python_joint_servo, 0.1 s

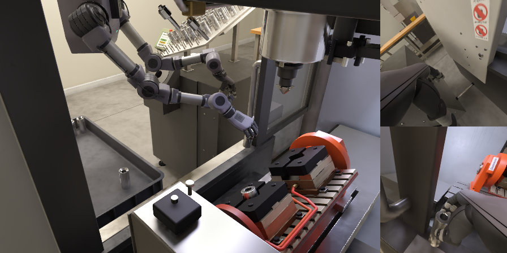R joints 31 -8 46 -36 -34 71, 696 -208 61, 33 23 -91, 75 -65 11, 34, tips 14 23 124, 23 72 125, 5 71 125, -12 65 122, -32 66 109. L joints 31 -11 71 155 77 -142, 627 91 114, -8 -12 -99, -83 -54 13, 96, tips 15 12 123, 26 -105 124, 5 -106 125, -16 -106 122, -40 -102 103. Torso joints 607. Base. Camera 392 -1325 751, 2 86 -50, 100 -3 -1
right.servo_j([0.534, -0.138, 0.803, -0.630, -0.594, 1.239])
right.gripper.move(0.034)
right.move_thumb(0.014, 0.023, 0.124)
right.move_index(0.023, 0.072, 0.125)
right.move_middle(0.005, 0.071, 0.125)
right.move_ring(-0.012, 0.065, 0.122)
right.move_little(-0.032, 0.066, 0.109)
left.servo_j([0.545, -0.198, 1.244, 2.700, 1.349, -2.474])
left.gripper.move(0.096)
left.move_thumb(0.015, 0.012, 0.123)
left.move_index(0.026, -0.105, 0.124)
left.move_middle(0.005, -0.106, 0.125)
left.move_ring(-0.016, -0.106, 0.122)
left.move_little(-0.040, -0.102, 0.103)
torso.move(0.607)
base.move(0.000, 0.000, 0.000)

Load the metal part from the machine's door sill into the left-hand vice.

right.servo_j([0.460, -0.125, 1.067, -0.511, -0.720, 1.048])
right.gripper.move(0.019)
right.move_thumb(0.019, 0.057, 0.112)
right.move_index(0.021, 0.054, 0.120)
right.move_middle(0.005, 0.059, 0.121)
right.move_ring(-0.013, 0.065, 0.122)
left.servo_j([0.545, -0.199, 1.243, 2.699, 1.348, -2.473])
